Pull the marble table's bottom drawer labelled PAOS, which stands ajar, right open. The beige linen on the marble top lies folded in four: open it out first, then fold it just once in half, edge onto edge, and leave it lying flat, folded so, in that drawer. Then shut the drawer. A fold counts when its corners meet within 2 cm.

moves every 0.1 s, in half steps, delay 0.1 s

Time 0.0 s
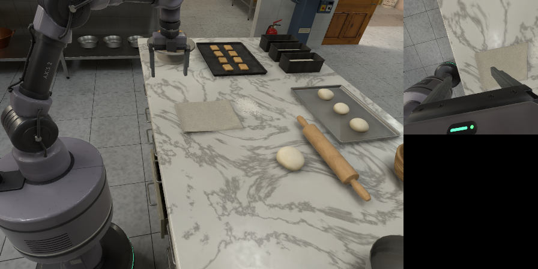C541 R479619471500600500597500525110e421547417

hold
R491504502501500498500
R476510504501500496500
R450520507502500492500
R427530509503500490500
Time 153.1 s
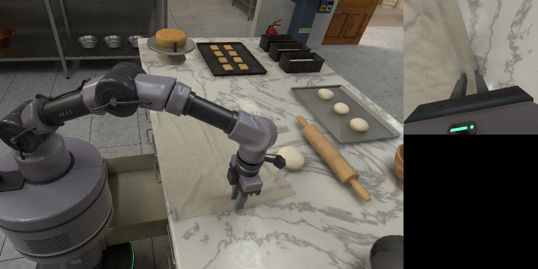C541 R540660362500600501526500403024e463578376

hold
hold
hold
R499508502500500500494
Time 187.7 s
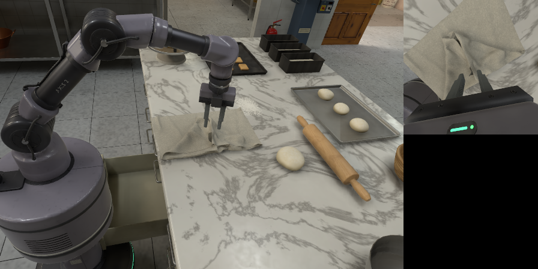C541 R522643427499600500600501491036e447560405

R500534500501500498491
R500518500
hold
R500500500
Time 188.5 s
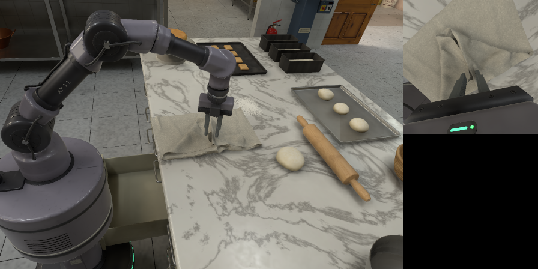C541 R522650427500600500600500491027e448561405

R501500498500500500491
hold
R500500500500500500495
R500500500500500500491
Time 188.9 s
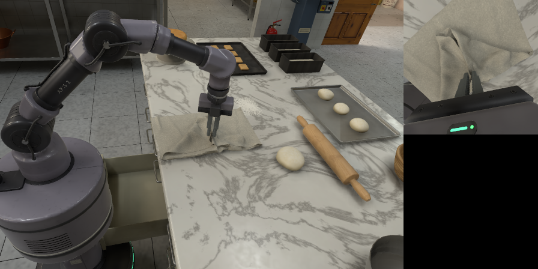C541 R522650426500600500600500491009e448560405

hold
R500500500
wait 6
R500498500
R498488501500502500500
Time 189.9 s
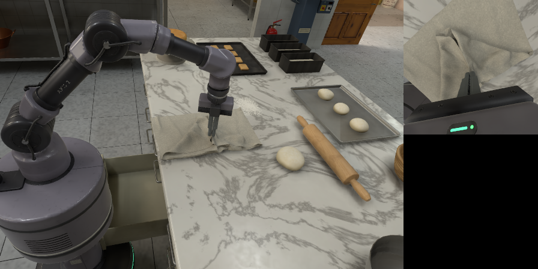C541 R522650426500600500600500490002e448560405

R493476504500506500500
R488460507500510500500
R485450508500512500500
R488456507499510502500
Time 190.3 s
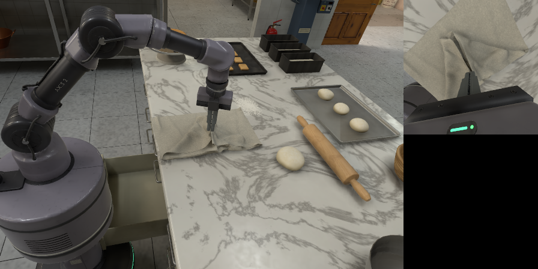C541 R520643428501600500599499485002e445558405

R492470506499508502500
R497486503
hold
hold
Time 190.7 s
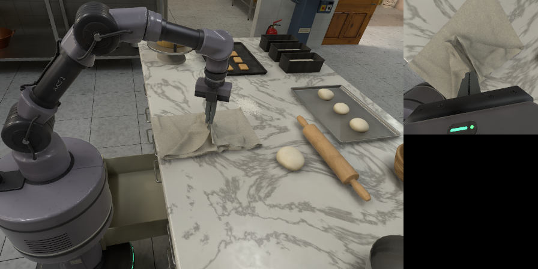C541 R518638429501600500598499481002e443556405

hold
hold
R488490505502506501500
R475478514500514500500
R459462522498522499500
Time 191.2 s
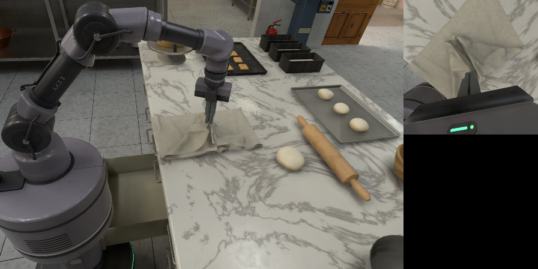C541 R518638429500600500598500480002e442556405

R446456531498528499500
R435460534495532496500
R430472535491536493500
R426488535488536490500
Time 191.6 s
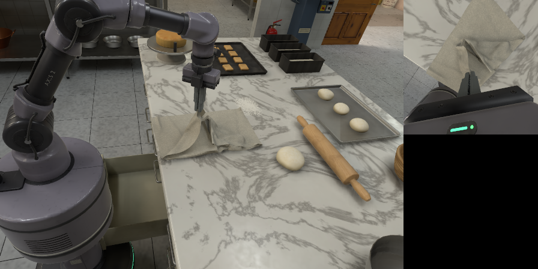C541 R506629435503600498591496460002e431549406

R428502536484534489500
R430516537483532487500
R432528535482532483500
R435536532483530481500
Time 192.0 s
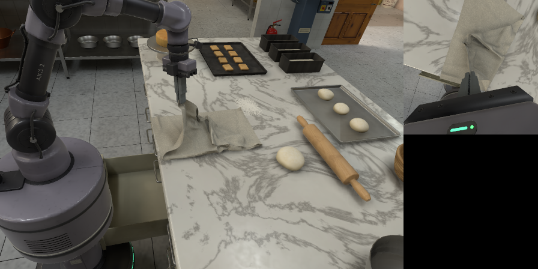C541 R491629442511598485577483438002e419544409

R440544531484528481500
R446552529484528481500
R449558525486526482500
R459556520490520485500
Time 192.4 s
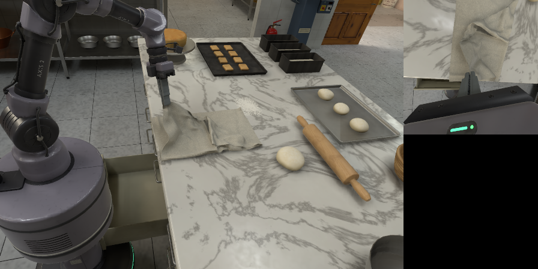C541 R477638449521593469557463427002e414544415

R469550516491516487500
R475548514493512488500
R478548513495510488500
R483540510496508491500
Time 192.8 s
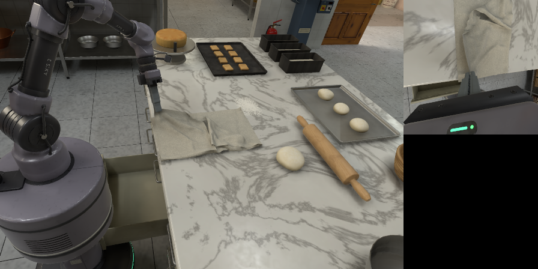C541 R470650453527587459543451424002e414548425

R488532507497506495500
R493518504499504498500
hold
hold
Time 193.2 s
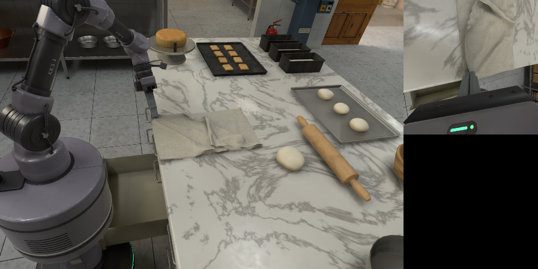C541 R467657454529585455536447423002e415551430

hold
R500498500500500500512
R499496502
R499496504
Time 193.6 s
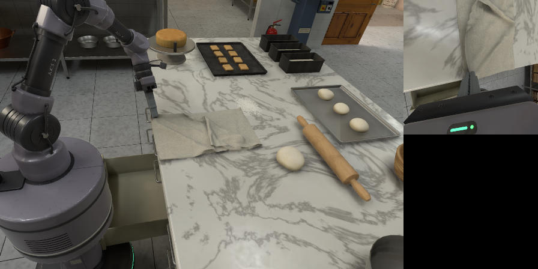C541 R467657454529585455536447423002e415551430

R499496504
R499496504
R498494506
R495486511
